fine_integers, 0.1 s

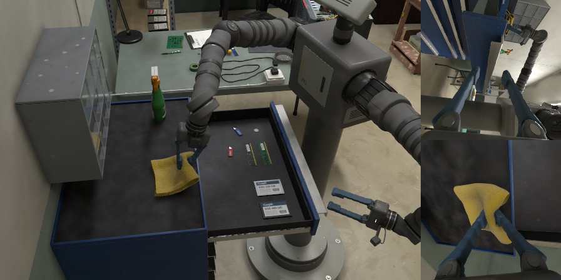R 640 89 170, 26 -7 -96, -93 26 -27, 10. L 196 343 64, 63 -77 0, 0 0 100, 56. Camera 913 977 1116, -28 -69 -67, -92 39 0
64009,8914,16981,-17820,23615,-3188,966,19628,34263,6374,15011,5326,5382,5618

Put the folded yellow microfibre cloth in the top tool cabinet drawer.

64025,8931,17352,-17750,23568,-3338,553,19659,34257,6363,15014,5330,5381,5618
